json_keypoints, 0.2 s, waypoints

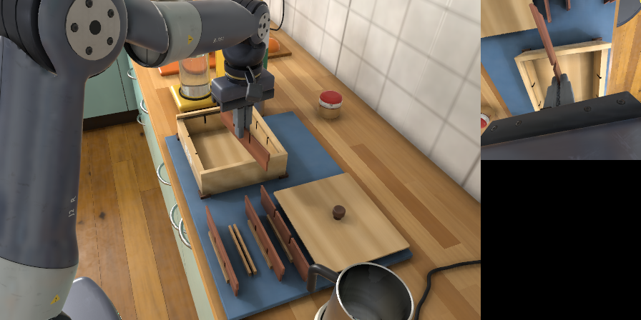R 520 212 1047, 0 -1 -100, -100 7 0, 3. Camera 184 -292 1499, 41 63 -66, 84 -54 1
{"arm": {"points": [519.8, 212.7, 1166.8, 530.9, 211.1, 1046.8, 508.1, 212.7, 1046.8]}}

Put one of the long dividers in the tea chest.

{"arm": {"points": [543.9, 251.2, 1162.9, 553.6, 250.9, 1042.8, 533.4, 251.8, 1042.9]}}
